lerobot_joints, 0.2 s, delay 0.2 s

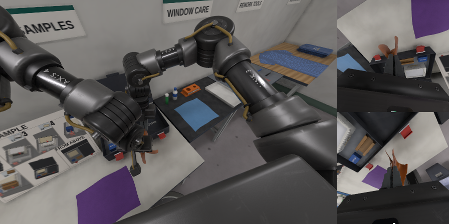R joints 106 3 -108 96 -66 25 21, 452 -5 214, -20 6 -98, -28 -96 -1, 3. L joints 114 -4 -108 135 -65 -6 -150, 348 27 211, 20 -6 -98, 29 96 0, 2. Torso joints 776. Base. Head -17 48. Camera 125 -21 670, 64 -20 -74, -29 -96 0
{"right_j1.pos": 106.2, "right_j2.pos": 2.8, "right_j3.pos": -108.2, "right_j4.pos": 95.9, "right_j5.pos": -66.3, "right_j6.pos": 25.4, "right_j7.pos": 21.1, "right_grip.pos": 3, "left_j1.pos": 114.4, "left_j2.pos": -4.5, "left_j3.pos": -107.7, "left_j4.pos": 135.2, "left_j5.pos": -65.4, "left_j6.pos": -6.2, "left_j7.pos": -149.8, "left_grip.pos": 2, "t1.pos": 776.0, "forward.pos": 0.0, "left.pos": 0.0, "turn_left.pos": 0.0, "pan.pos": -17.1, "tilt.pos": 48.2}

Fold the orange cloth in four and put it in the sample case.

{"right_j1.pos": 100.5, "right_j2.pos": 10.6, "right_j3.pos": -109.8, "right_j4.pos": 109.9, "right_j5.pos": -64.3, "right_j6.pos": 14.3, "right_j7.pos": 26.3, "right_grip.pos": 1, "left_j1.pos": 107.9, "left_j2.pos": -17.6, "left_j3.pos": -110.4, "left_j4.pos": 130.1, "left_j5.pos": -66.6, "left_j6.pos": -12.3, "left_j7.pos": -142.8, "left_grip.pos": 4, "t1.pos": 775.9, "forward.pos": 0.0, "left.pos": 0.0, "turn_left.pos": 0.0, "pan.pos": -17.0, "tilt.pos": 48.2}
